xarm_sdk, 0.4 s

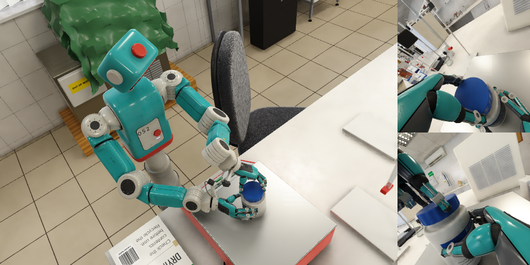R 492 92 182, 22 97 -14, 98 -22 1, 58, tips 10 0 83, 13 69 82, 2 67 83, -9 66 81, -19 70 66. L 495 107 233, 21 -11 -97, -55 -84 -2, 54, tips 10 0 83, 16 -64 83, 4 -63 83, -7 -29 37, -15 -28 34. Camera 869 -205 1001, -62 31 -72, 58 80 -16
right.set_servo_cartesian([492.3, 92.4, 182.2, 177.0, -81.9, 80.2])
right.set_gripper_position(779)
right.move_thumb(10.0, 0.0, 82.8)
right.move_index(13.3, 68.7, 82.3)
right.move_middle(2.2, 67.4, 83.3)
right.move_ring(-8.6, 66.0, 81.2)
right.move_little(-18.7, 69.8, 66.3)
left.set_servo_cartesian([494.8, 106.5, 233.1, -178.8, -13.5, -33.5])
left.set_gripper_position(719)
left.move_thumb(9.9, -0.1, 83.2)
left.move_index(15.7, -64.2, 83.2)
left.move_middle(3.8, -63.0, 83.2)
left.move_ring(-7.2, -28.6, 36.6)
left.move_little(-14.7, -27.9, 33.6)

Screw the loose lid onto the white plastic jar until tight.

right.set_servo_cartesian([492.2, 91.7, 182.0, 177.7, -81.9, 79.3])
right.set_gripper_position(576)
right.move_thumb(13.1, 33.1, 77.8)
right.move_index(13.4, 56.7, 84.3)
right.move_middle(2.2, 57.6, 83.3)
right.move_ring(-8.6, 60.7, 81.8)
right.move_little(-18.6, 69.8, 66.2)
left.set_servo_cartesian([495.0, 106.7, 233.2, -178.8, -13.5, -33.5])
left.set_gripper_position(512)
left.move_thumb(15.8, -32.2, 80.2)
left.move_index(13.7, -41.8, 83.0)
left.move_middle(4.5, -40.4, 79.7)
left.move_ring(-7.3, -28.7, 36.3)
left.move_little(-14.4, -27.9, 33.7)
